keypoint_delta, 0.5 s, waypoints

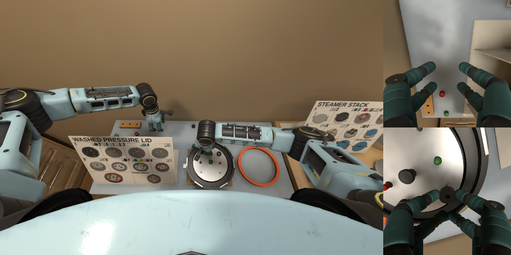R 61 622 229, 3 100 8, -90 -1 43, 20, tips 18 -18 130, 19 19 131, -19 8 127, -19 -7 127. L -170 574 339, 0 100 0, -3 0 -100, 34, tips 18 25 131, 19 -25 131, -19 -25 131, -19 25 131. Base. Head 0 60. Camera 730, 0 87 49, 100 0 0

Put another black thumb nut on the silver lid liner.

R497508499487500506514500493t500507498i500487495m500500499r500501499 L501500500499500505499500496t500501500i500500500m500500500r500500500 B500500500
